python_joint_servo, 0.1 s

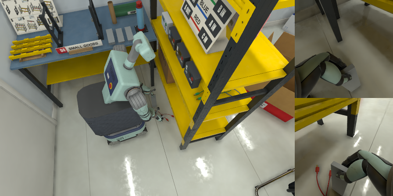R joints 38 8 -63 39 128 58 7, 410 -122 163, 57 37 -73, 11 -92 -39, 9, tips 14 29 104, 16 50 105, 3 50 105. L joints 28 9 -33 53 141 51 -35, 411 157 163, 36 -42 -83, -5 -90 44, 9, tips 13 -28 104, 18 -49 105, 5 -49 105. Torso joints 8. Base. Camera 99 -789 1829, 12 49 -86, 95 -32 -5
right.servo_j([0.661, 0.132, -1.105, 0.689, 2.238, 1.017, 0.121])
right.gripper.move(0.009)
right.move_thumb(0.014, 0.029, 0.104)
right.move_index(0.016, 0.050, 0.105)
right.move_middle(0.003, 0.050, 0.105)
left.servo_j([0.496, 0.157, -0.570, 0.930, 2.459, 0.885, -0.613])
left.gripper.move(0.009)
left.move_thumb(0.013, -0.028, 0.104)
left.move_index(0.018, -0.049, 0.105)
left.move_middle(0.005, -0.049, 0.105)
torso.move(0.008)
base.move(0.000, 0.000, 0.000)

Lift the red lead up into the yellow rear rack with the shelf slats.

right.servo_j([0.664, 0.140, -1.097, 0.706, 2.271, 1.016, 0.063])
right.gripper.move(0.000)
right.move_thumb(0.013, 0.047, 0.097)
right.move_index(0.016, 0.038, 0.101)
right.move_middle(0.004, 0.043, 0.102)
left.servo_j([0.504, 0.157, -0.572, 0.921, 2.475, 0.887, -0.633])
left.gripper.move(0.000)
left.move_thumb(0.014, -0.048, 0.096)
left.move_index(0.017, -0.038, 0.101)
left.move_middle(0.004, -0.041, 0.101)
